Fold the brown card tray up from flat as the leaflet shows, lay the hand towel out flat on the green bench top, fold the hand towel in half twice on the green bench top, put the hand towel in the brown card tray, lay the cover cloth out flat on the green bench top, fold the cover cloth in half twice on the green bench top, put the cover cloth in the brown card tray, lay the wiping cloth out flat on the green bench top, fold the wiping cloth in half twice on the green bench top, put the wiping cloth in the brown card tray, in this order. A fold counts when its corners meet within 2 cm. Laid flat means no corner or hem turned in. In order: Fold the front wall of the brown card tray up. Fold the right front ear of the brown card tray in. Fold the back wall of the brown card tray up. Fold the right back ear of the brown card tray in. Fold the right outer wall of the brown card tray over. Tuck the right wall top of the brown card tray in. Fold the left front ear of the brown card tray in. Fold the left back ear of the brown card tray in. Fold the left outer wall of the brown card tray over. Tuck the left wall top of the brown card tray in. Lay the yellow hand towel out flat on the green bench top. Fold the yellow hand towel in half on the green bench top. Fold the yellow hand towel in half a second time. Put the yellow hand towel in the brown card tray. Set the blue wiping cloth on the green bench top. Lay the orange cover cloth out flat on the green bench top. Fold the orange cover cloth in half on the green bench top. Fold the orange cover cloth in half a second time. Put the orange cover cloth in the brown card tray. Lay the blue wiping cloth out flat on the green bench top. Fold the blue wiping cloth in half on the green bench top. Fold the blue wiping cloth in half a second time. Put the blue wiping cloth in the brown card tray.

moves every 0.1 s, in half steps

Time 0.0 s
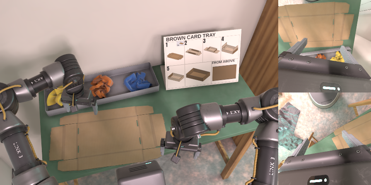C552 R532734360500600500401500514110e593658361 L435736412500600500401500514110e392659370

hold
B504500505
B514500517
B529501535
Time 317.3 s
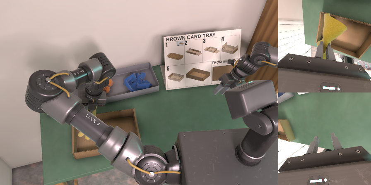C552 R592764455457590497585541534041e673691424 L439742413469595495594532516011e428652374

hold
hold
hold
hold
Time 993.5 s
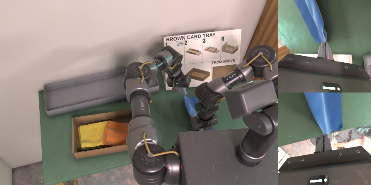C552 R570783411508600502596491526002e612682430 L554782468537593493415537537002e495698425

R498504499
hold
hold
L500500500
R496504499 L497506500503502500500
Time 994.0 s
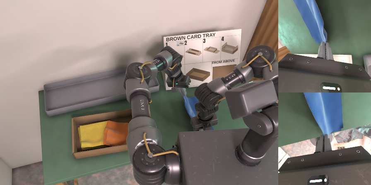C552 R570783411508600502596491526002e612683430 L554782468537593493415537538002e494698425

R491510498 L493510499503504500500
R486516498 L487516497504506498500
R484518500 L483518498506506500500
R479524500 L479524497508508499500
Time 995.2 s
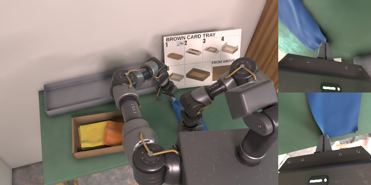C552 R555795410508600502596492526002e598694425 L540794467539592500427531560002e481704421

R483504498 L481508497507508501500
R489502501 L487508499
hold
hold
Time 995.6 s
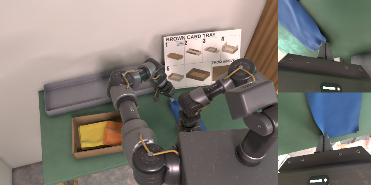C552 R553796410507600502596492526002e597694425 L539794467539592501428530563002e478704420

hold
R494500500500500500514
R490498499500500500512
hold
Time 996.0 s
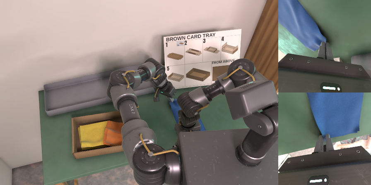C552 R552795410507600502596493526014e596694424 L539794467539592501428530563002e478704420

R497498500
R502490501500502503500
R502478501499502504500
R502474504499502504500
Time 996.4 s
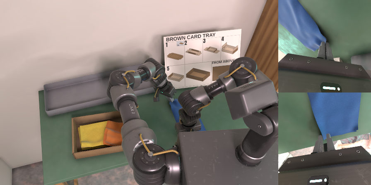C552 R552793410505600502597494525014e598693425 L539794467539592501428530563002e478704420

R500476506497504503500
R500478506500506503505
R500482506500506503503
R502486507499506504500
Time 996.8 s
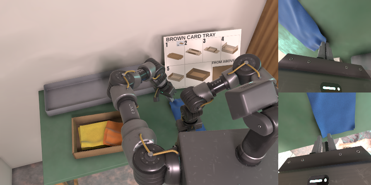C552 R552789411503600501598497521019e600690426 L539794467539592501428530563002e478704420

R502488513497508503500
R505488515497512503500
R507488519499516504500
R509486523499518504500
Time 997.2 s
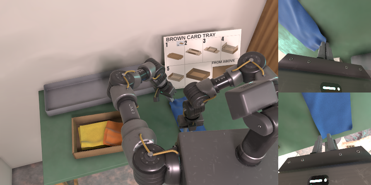C552 R554786414500600500599500512017e604689428 L539794467539592501428530563002e478704420

R512486529499522504504
R514488536499524504500e533488510
R516490543499528504503 Le503496503
R517490547497532503500
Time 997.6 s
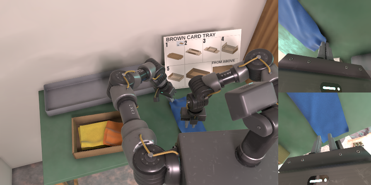C552 R556783421497600499600503494022e611687430 L539794467539592501428530563002e478704420

R519490551496536505500
R521494555496536505500
R520492562497538503500
R518492561499538502500
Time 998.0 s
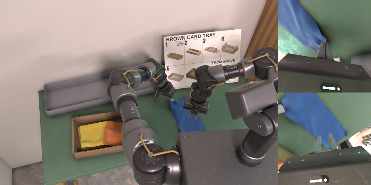C552 R561782433495600498595505469022e619687431 L539794467539592501428530563002e478703421

R518494558499538502504
R515498556499538502500
R512502553497536500505
R508502549497534500500
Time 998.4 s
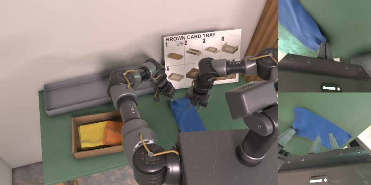C552 R563781443493600498585505448027e622688432 L539794467539592501428530563002e478703421

R506502548498534499500
R506502545500532500500
R507504543500530500500
R509504542500530500500
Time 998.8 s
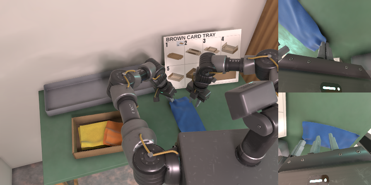C552 R565782453493600499569504428027e622690432 L539794467539592501428530563002e478703421

R507506541500528500506
R504506538500528500500
R503506537500526500500
R501506535500524500500
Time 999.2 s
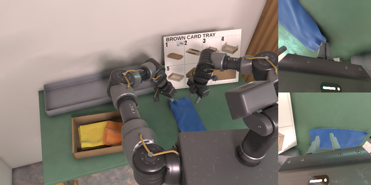C552 R566783460493600500554503416033e620692431 L539794467539592501428530563002e478703421

R501508533500522500500
R500508527500520500500
R502508525500518500500
R500508524500516500500
